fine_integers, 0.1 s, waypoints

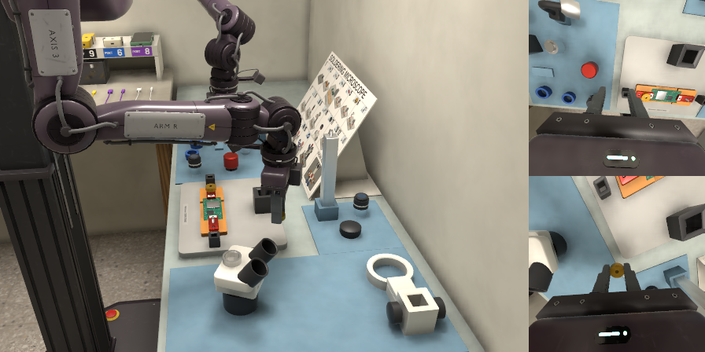R 395 -154 104, 0 0 -100, 33 94 0, 24. L 311 168 139, 1 0 -100, 3 -100 0, 40. Base. Camera 269 -968 655, 10 86 -49, 99 -12 -1
39487,-15425,10448,-5305,-30959,12,2445,31094,16790,13877,31379,425,87,4047,0,0,0

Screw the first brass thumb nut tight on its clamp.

37864,-14608,10551,-1824,-31355,25,1247,32107,18593,14365,31218,3200,51,4048,56,-11,1
